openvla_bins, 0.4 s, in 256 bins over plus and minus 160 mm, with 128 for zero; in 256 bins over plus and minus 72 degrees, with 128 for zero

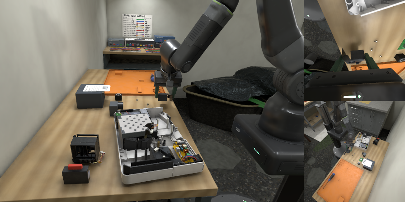R 58 -26 828, -7 68 73, -100 -2 -8, 64. Camera 379, 5 -91 -41

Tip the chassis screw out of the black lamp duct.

126 113 125 104 128 126 136
